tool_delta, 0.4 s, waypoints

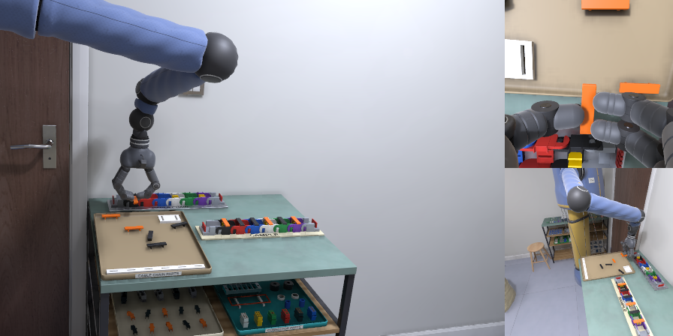R -323 651 1699, -5 100 -2, -95 -5 -32, 7, tips 0 -16 159, 15 13 160, -15 13 160. Base. Camera 717, 3 29 96, 100 -10 0

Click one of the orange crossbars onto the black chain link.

R410489502501499501493t500505497i500497498m500496498 B500500500
